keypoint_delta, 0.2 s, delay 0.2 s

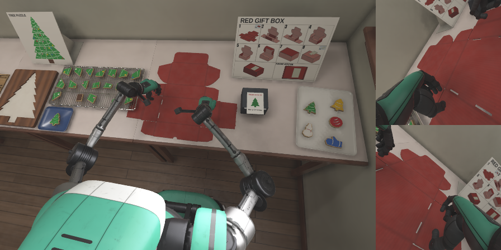R -30 901 434, 0 100 0, 16 0 99, 29, tips 16 16 107, 16 78 108, 6 44 74, -10 40 67, -21 39 60. L -284 907 546, -6 100 5, -66 0 -76, 24, tips 15 -27 124, 21 -66 125, 4 -67 125, -12 -67 122, -28 -69 109. Base. Camera 1764, -11 92 38, 99 12 0

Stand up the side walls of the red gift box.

R545503538498498496497501487t500500500i499500500m500500500r500501500l501499500 L474506519492496482478500502t500500500i500501500m500500500r500500500l500500500 B500500500
